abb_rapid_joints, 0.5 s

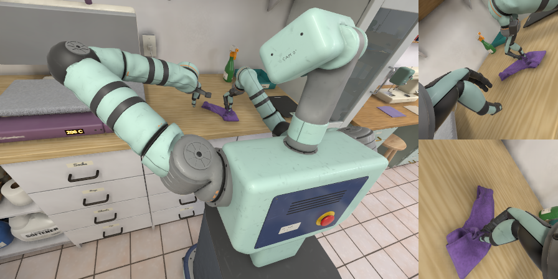R joints 63 14 -14 85 76 -136 69, 584 -87 623, -24 -6 -97, 93 27 -24, 0, tips 12 32 105, 19 42 105, 4 40 105. L joints 119 73 -100 126 73 -52 86, 508 110 728, 19 -9 -98, -88 43 -21, 38, tips 13 -14 104, 18 -64 105, 3 -65 106. Torso joints 209. Base. Camera -159 299 1133, 69 -29 -66, -28 -95 13
T_ROB_R: MoveAbsJ [62.8,13.9,-13.6,85.1,76.5,-136.0,68.6], vmax, fine, tool0;
T_ROB_R: g_MoveTo 0.0;
T_ROB_R: Set_thumb [12.5,32.1,105.1];
T_ROB_R: Set_index [18.5,41.8,105.4];
T_ROB_R: Set_middle [4.2,40.3,104.7];
T_ROB_L: MoveAbsJ [119.0,73.3,-100.4,126.0,72.7,-52.0,85.8], vmax, fine, tool0;
T_ROB_L: g_MoveTo 38.1;
T_ROB_L: Set_thumb [13.2,-13.9,104.4];
T_ROB_L: Set_index [18.1,-64.2,105.0];
T_ROB_L: Set_middle [3.3,-65.0,105.7];
Set_torso [209.4];
Set_base [0.0,0.0,0.0];

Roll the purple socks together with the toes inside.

T_ROB_R: MoveAbsJ [64.4,13.8,-13.8,82.8,74.9,-134.5,67.3], vmax, fine, tool0;
T_ROB_R: g_MoveTo 54.6;
T_ROB_R: Set_thumb [12.4,6.1,104.1];
T_ROB_R: Set_index [17.3,72.8,105.1];
T_ROB_R: Set_middle [3.3,71.4,105.2];
T_ROB_L: g_MoveTo 38.0;
T_ROB_L: Set_thumb [13.1,-14.1,104.4];
T_ROB_L: Set_middle [3.3,-65.1,105.7];
Set_base [0.1,0.0,0.0];
